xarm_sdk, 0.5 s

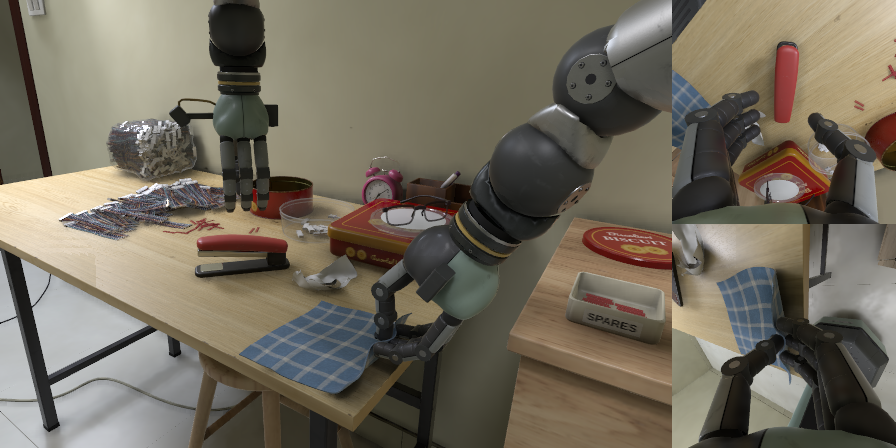R 494 9 37, 0 51 -86, -2 -86 -51, 0, tips 0 -9 146, 23 1 146, 0 8 148, -23 1 146. L 578 313 128, 0 1 -100, 64 77 0, 56, tips 0 38 145, 23 -36 147, 0 -36 146, -23 -36 146. Camera 105 -171 314, 79 52 -33, 56 -83 2
right.set_servo_cartesian([494.5, 8.7, 37.2, -149.7, 0.5, -0.9])
right.set_gripper_position(0)
right.move_thumb(0.0, -8.8, 146.2)
right.move_index(23.0, 1.0, 146.0)
right.move_middle(0.0, 8.3, 148.3)
right.move_ring(-23.0, 0.8, 145.8)
left.set_servo_cartesian([577.6, 312.9, 127.9, 179.8, -0.5, 140.0])
left.set_gripper_position(378)
left.move_thumb(0.0, 37.9, 144.8)
left.move_index(23.0, -36.1, 146.7)
left.move_middle(0.0, -36.0, 146.3)
left.move_ring(-23.0, -36.1, 146.5)

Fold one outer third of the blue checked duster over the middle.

right.set_servo_cartesian([496.3, 36.0, 50.1, -171.0, 0.5, -1.5])
right.move_thumb(0.0, -2.5, 143.7)
right.move_index(23.0, 1.6, 145.9)
right.move_middle(0.0, 1.7, 145.5)
right.move_ring(-23.0, 0.6, 145.6)
left.set_servo_cartesian([577.6, 313.3, 127.7, 179.9, -0.5, 140.0])
left.set_gripper_position(383)
left.move_thumb(0.0, 38.3, 144.8)
left.move_index(23.0, -36.2, 146.8)
left.move_middle(0.0, -36.3, 146.3)
left.move_ring(-23.0, -36.5, 146.5)
